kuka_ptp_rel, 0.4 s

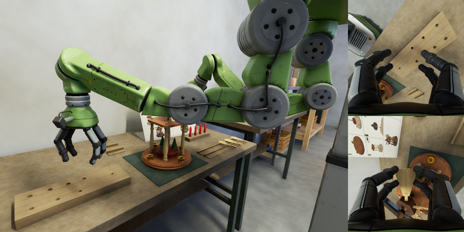R joints -31 -19 72 80 123 127 -29, 514 6 1009, 53 9 -84, -83 -13 -54, 29, tips 19 -23 146, 18 23 146, -18 24 146, -18 -25 146. L joints 41 -1 77 35 122 145 -57, 431 505 921, 0 -1 -100, 74 67 -1, 63, tips 19 39 146, 18 -39 147, -18 -39 147, -18 38 146. Torso joints 685. Base. Camera -91 635 1160, 71 -67 -22, -68 -74 5

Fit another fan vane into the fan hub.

R: PTP_REL {A1 -3.51, A2 -0.94, A3 1.01, A4 -0.32, A5 -7.34, A6 3.14, A7 5.66}
R: GRIP(14.5)
L: GRIP(62.4)
